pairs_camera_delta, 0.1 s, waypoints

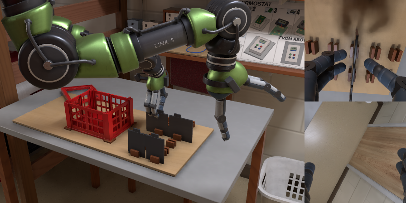R 224 30 768, 60 67 44, 78 -62 -10, 126, tips 0 -75 146, 12 74 147, -12 74 147. L 17 32 1192, 1 91 42, 50 -36 79, 28, tips 0 23 145, 12 -22 147, -12 -22 147. Base. Camera 626, -1 -91 -41

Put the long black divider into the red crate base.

R: position x=+0 y=+0 z=+0 index index_x=+0 index_y=+0 index_z=+0 middle middle_x=+0 middle_y=+0 middle_z=+0 | L: position x=+0 y=+8 z=+3 rotation rx=-0.3 ry=+0.2 rz=-0.2 grip=+1 thumb thumb_x=+0 thumb_y=+1 thumb_z=+0 index index_x=+0 index_y=+0 index_z=+0 middle middle_x=+0 middle_y=+0 middle_z=+0 | base forward=+1 left=+0 turn_left=+0.0
